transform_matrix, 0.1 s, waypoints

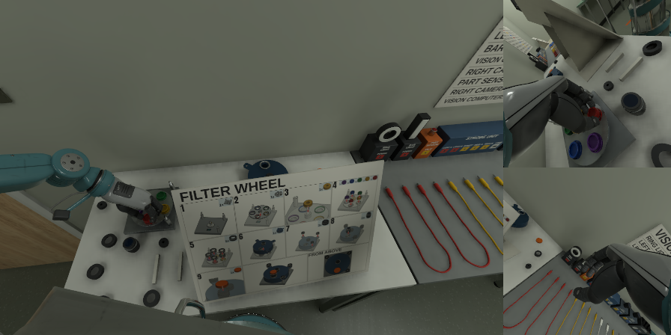R 471 -438 343, 0 0 -100, 92 39 0, 34, tips 15 22 124, 24 71 125, 6 71 125. L 345 344 45, 0 0 -100, -18 98 0, 17, tips 15 -28 125, 24 -61 125, 6 -60 126. Base. Head 10 52. Camera 121 13 619, 60 11 -79, 18 -98 0
right matrix: -0.388 0.922 0.004 0.471 0.922 0.388 0.000 -0.438 -0.001 0.003 -1.000 0.343; gripper: 0.034; thumb: 0.015 0.022 0.124; index: 0.024 0.071 0.125; middle: 0.006 0.071 0.125
left matrix: -0.984 -0.177 0.001 0.345 -0.177 0.984 0.000 0.344 -0.001 -0.001 -1.000 0.045; gripper: 0.017; thumb: 0.015 -0.028 0.125; index: 0.024 -0.061 0.125; middle: 0.006 -0.060 0.126
base: 0.000 0.000 0.000
head: 0.181 0.909

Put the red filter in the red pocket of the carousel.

right thumb: 0.015 0.022 0.125; index: 0.023 0.071 0.125; middle: 0.006 0.072 0.126
left matrix: -0.984 -0.177 0.001 0.344 -0.177 0.984 0.000 0.344 -0.001 -0.001 -1.000 0.039; gripper: 0.002; thumb: 0.017 -0.044 0.121; index: 0.023 -0.054 0.123; middle: 0.005 -0.053 0.122
head: 0.175 0.910
